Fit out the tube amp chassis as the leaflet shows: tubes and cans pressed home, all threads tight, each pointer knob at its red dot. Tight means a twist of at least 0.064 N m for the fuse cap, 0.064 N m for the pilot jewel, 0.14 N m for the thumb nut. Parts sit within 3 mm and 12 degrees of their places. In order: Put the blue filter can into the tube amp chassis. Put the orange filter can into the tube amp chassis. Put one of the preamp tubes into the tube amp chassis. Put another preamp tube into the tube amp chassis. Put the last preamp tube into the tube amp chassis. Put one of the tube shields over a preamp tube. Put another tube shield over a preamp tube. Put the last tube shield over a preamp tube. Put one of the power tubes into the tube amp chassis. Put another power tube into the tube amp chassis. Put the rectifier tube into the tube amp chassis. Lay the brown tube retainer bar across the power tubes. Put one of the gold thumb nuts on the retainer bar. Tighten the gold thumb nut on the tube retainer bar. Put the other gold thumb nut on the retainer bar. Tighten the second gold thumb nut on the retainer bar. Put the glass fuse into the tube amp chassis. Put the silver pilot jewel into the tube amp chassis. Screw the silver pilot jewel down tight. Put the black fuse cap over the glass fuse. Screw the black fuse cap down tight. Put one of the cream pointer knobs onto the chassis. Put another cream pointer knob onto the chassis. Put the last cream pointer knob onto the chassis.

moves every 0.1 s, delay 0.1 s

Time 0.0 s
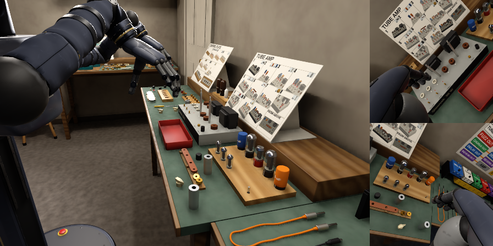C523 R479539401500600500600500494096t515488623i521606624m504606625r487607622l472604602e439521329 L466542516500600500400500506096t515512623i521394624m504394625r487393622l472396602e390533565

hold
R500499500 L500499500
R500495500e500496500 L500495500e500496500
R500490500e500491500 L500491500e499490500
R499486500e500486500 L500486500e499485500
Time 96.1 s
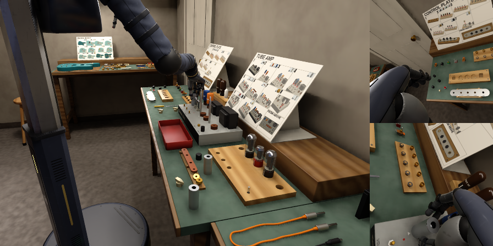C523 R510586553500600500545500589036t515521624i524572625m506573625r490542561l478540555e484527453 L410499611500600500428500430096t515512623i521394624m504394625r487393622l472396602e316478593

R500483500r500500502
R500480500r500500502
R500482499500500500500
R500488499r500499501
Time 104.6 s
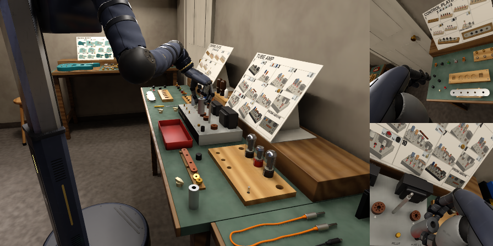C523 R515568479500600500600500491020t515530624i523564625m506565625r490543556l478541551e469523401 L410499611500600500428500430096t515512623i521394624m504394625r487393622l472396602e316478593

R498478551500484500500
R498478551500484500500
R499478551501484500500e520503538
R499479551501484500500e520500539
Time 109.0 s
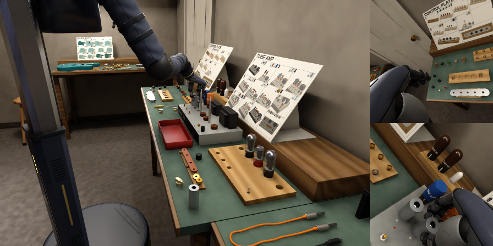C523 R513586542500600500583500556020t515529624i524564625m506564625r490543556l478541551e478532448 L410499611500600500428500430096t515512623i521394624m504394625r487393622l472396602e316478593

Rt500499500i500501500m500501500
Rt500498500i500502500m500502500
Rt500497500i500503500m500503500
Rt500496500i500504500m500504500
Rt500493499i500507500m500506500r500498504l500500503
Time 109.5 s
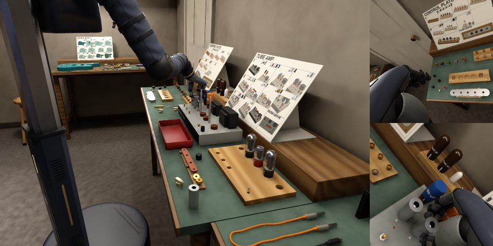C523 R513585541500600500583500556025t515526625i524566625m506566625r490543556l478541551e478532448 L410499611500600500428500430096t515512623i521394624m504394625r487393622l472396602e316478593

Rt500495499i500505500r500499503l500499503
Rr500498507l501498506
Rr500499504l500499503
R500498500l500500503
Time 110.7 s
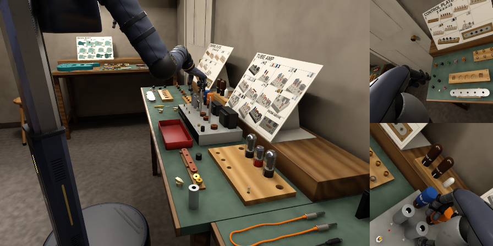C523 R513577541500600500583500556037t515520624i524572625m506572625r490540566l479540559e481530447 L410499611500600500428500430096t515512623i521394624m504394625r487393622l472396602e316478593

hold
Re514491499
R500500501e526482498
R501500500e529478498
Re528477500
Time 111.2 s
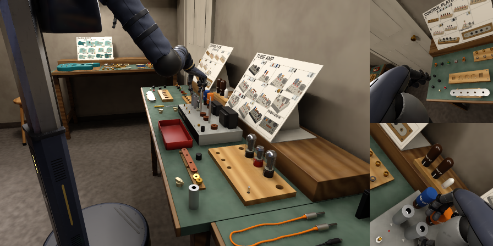C523 R513577542501600500583499556037t515520624i524572625m506572625r490540566l479539560e486526447 L410499611500600500428500430096t515512623i521394624m504394625r487393622l472396602e316478593

Re527476501
Re525476503
Re523475505
Re521475506
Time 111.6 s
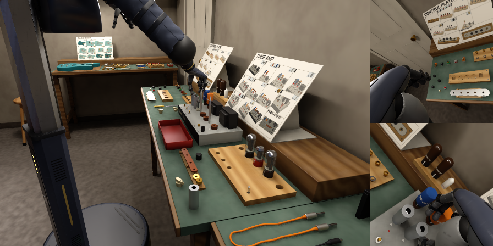C523 R513577542501600500583499556037t515520624i524572625m506572625r490540566l479539560e497517447 L410499611500600500428500430096t515512623i521394624m504394625r487393622l472396602e316478593

Re519474508
Re518474509
Re516474511
Re514474512
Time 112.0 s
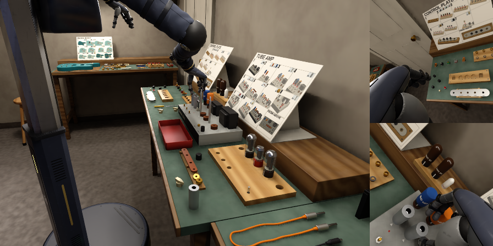C523 R513577542500600500583499556037t515520624i524572625m506572625r490540566l479539560e506506451 L410499611500600500428500430096t515512623i521394624m504394625r487393622l472396602e316478593

Re513473513
Re512472515
Re510473516
Re506480513
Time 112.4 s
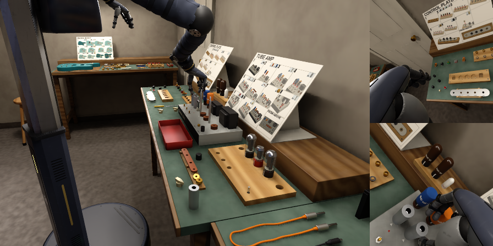C523 R513577541500600500583499556037t515520624i524572625m506572625r490540566l479539560e511494456 L410499611500600500428500430096t515512623i521394624m504394625r487393622l472396602e316478593

hold
hold
hold
Re501496502
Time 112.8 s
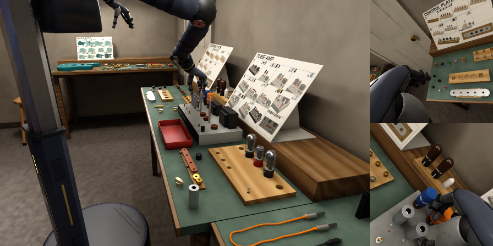C523 R513577542500600500583500556037t515520624i524572625m506572625r490540566l479539560e513489459 L410499611500600500428500430096t515512623i521394624m504394625r487393622l472396602e316478593

Re503487509
Re504480514
R500500500e503477517
Re501477520
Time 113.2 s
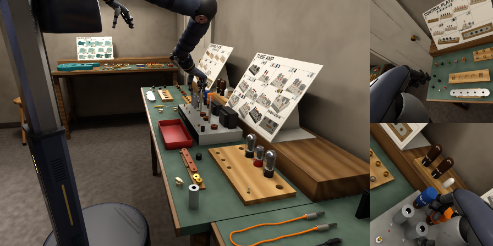C523 R513577541500600500583500556037t515520624i524572625m506572625r490540566l479539560e514485463 L410499611500600500428500430096t515512623i521394624m504394625r487393622l472396602e316478593

Re500476520
Re498477522
Re497477521
Re497484515
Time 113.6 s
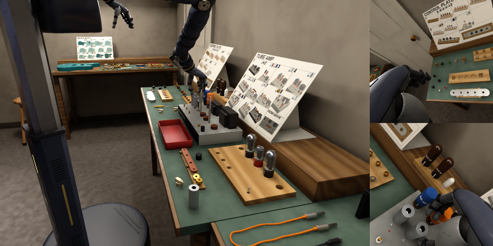C523 R513577542500600500583500556037t515520624i524572625m506572625r490540566l479539560e514475471 L410499611500600500428500430096t515512623i521394624m504394625r487393622l472396602e316478593

hold
hold
hold
R492487497e504498490
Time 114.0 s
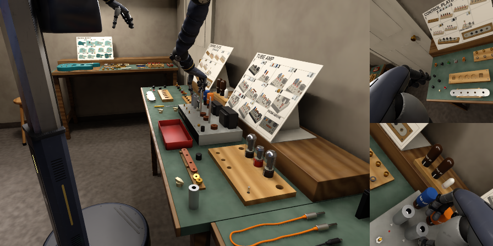C523 R513577542500600500583500556037t515520624i524572625m506572625r490540566l479539560e513471475 L410499611500600500428500430096t515512623i521394624m504394625r487393622l472396602e316478593

R483473495e508497479
R476463494e509498474
R472458493e507495479
R471456493e505486488
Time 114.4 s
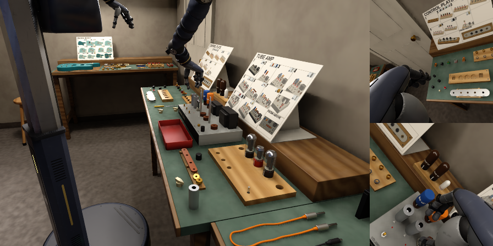C523 R507567540500600500583500556037t515520624i524572625m506572625r490540566l479539560e515470468 L410499611500600500428500430096t515512623i521394624m504394625r487393622l472396602e316478593

R471456494e503479496
R474461495
R479469496
R488482497
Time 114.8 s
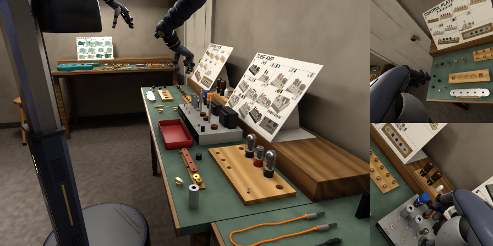C523 R495549537500600501583499556037t515520624i524572625m506572625r490540566l479539560e517463465 L410499611500600500428500430096t515512623i521394624m504394625r487393622l472396602e316478593

hold
hold
hold
hold
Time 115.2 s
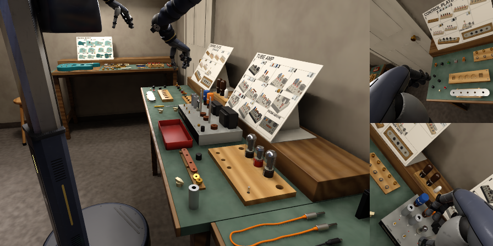C523 R492545536500600500583500556037t515520624i524572625m506572625r490540566l479539560e517461465 L410499611500600500428500430096t515512623i521394624m504394625r487393622l472396602e316478593

hold
R498500501500499501500
R496499502
R495499503499499501500e500504501
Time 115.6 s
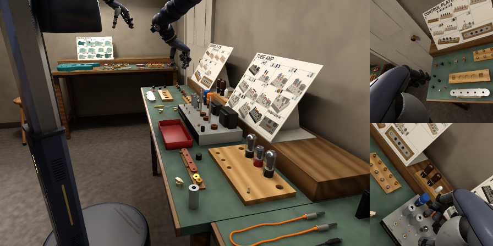C523 R492545537499600500583500556037t515520624i524572625m506572625r490540566l479539560e517461465 L410499611500600500428500430096t515512623i521394624m504394625r487393622l472396602e316478593

R492500504499498502500e500509500
R491500505499497503500e499512500
R490499507499496503500e499513500
R489498508499496503500e499514500
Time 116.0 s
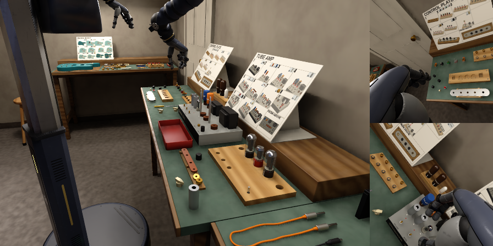C523 R488544539496600498581504559037t515520624i524572625m506572625r490540566l479539560e517464465 L410499611500600500428500430096t515512623i521394624m504394625r487393622l472396602e316478593

R487498507499496504500e499515499
R486497508499495504500e499515499
R486496508499495505500e498517499
R486495508499494506500e497520498
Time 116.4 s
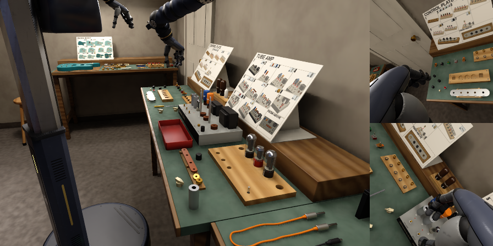C523 R483543542491600496576509564037t515520624i524572625m506572625r490540566l479539560e516470465 L410499611500600500428500430096t515512623i521394624m504394625r487393622l472396602e316478593

R487494508499494506500e496523497
R488494508499494506500e495525497
R490494507499494507500e495526494
R491493506499493507500e494527493
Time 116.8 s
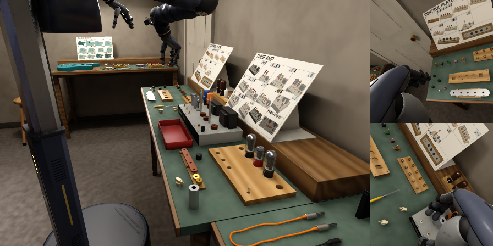C523 R477541545483598493569517570037t515520624i524572625m506572625r490540566l479539560e515480464 L410499611500600500428500430096t515512623i521394624m504394625r487393622l472396602e316478593

R493492505500493507500e493526492
R496493503500493508500e492527491
R499493501500493509500e491528489
R502493499501493509500e489529488
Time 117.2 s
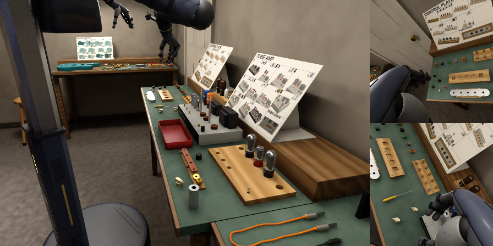C523 R474537547472595490559525577037t515520624i524572625m506572625r490540566l479539560e512491462 L410499611500600500428500430096t515512623i521394624m504394625r487393622l472396602e316478593

R506493497502494508500e488528487
R509495494502494508500e486528485
R512497491502494509500e484528484
R516499487503494509500e483528482
